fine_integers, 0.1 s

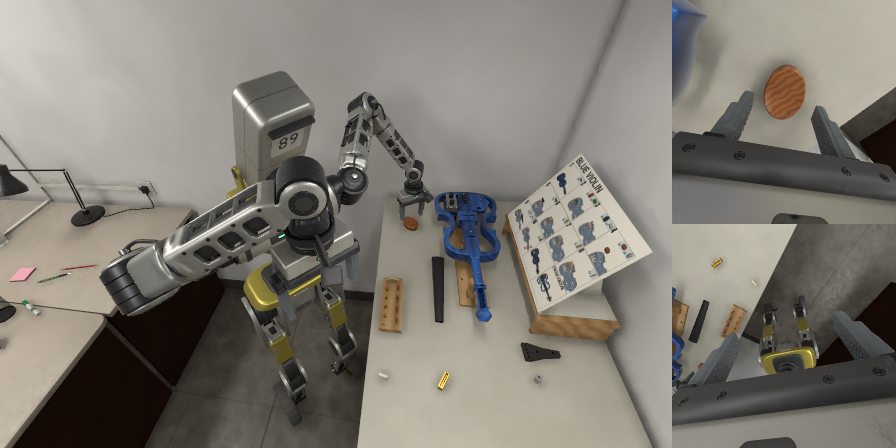R 397 -73 495, 0 0 -100, 0 -100 0, 110. L -14 550 57, 0 0 -100, -27 -96 0, 70. Base. Camera 704 -205 931, -65 37 -66, 56 83 -9
39670,-7321,49471,-31414,11,-3,11000,-1375,54956,5703,-31073,4333,-23,6966,0,0,0

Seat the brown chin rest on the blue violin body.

39669,-7305,49482,-31416,3,-8,11000,-1354,54956,5421,-31097,4193,-20,6966,1,0,-1
